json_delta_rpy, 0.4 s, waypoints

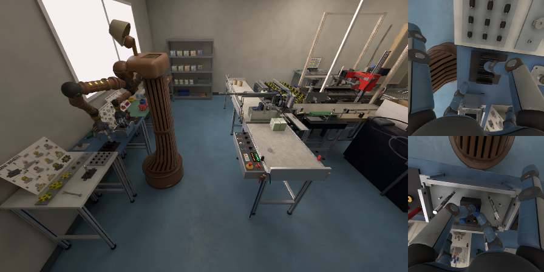R 384 13 131, 0 -1 -100, 59 81 0, 9, tips 0 -14 179, 129 0 171, 0 15 179, -116 0 177. L 388 388 197, 0 0 -100, 61 79 0, 59, tips 0 40 179, 140 0 163, 0 -39 179, -145 0 159. Base. Camera -602 1650 1101, -1 -82 -58, -100 1 0

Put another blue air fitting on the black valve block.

{"right": {"position": {"x": 0.1, "y": -1.0, "z": 24.0}, "grip": 0.08, "thumb": {"thumb_x": 0.0, "thumb_y": -2.9, "thumb_z": -0.6}, "index": {"index_x": 0.6, "index_y": 0.0, "index_z": -0.5}, "middle": {"middle_x": 0.0, "middle_y": 3.7, "middle_z": -0.8}, "ring": {"ring_x": 0.1, "ring_y": 0.0, "ring_z": 0.1}}, "left": {"position": {"x": -0.2, "y": 0.2, "z": 0.3}, "thumb": {"thumb_x": 0.0, "thumb_y": -0.3, "thumb_z": -0.3}, "index": {"index_x": 5.6, "index_y": 0.0, "index_z": -5.7}, "middle": {"middle_x": 0.0, "middle_y": 0.1, "middle_z": 0.0}, "ring": {"ring_x": -0.8, "ring_y": 0.0, "ring_z": -0.5}}}
